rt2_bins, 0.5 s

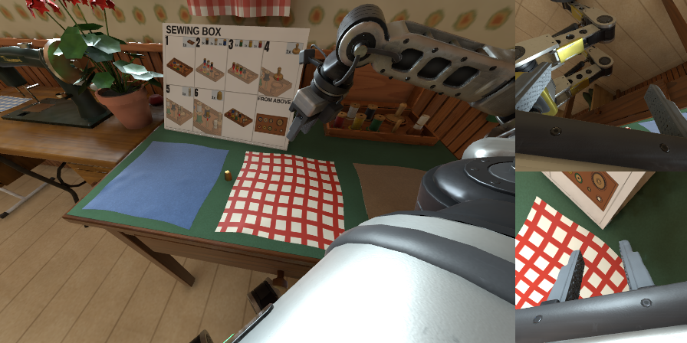R 349 -343 864, 35 2 -94, 7 -100 0, 42. L 191 334 893, -8 -36 -93, 97 -23 0, 110. Base. Head -35 46. Camera 106 -46 1104, 57 -40 -72, -57 -82 0

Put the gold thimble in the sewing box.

0 149 200 119 127 131 136 150 128 128 128 128 128 128 0 128 128 128 128 128
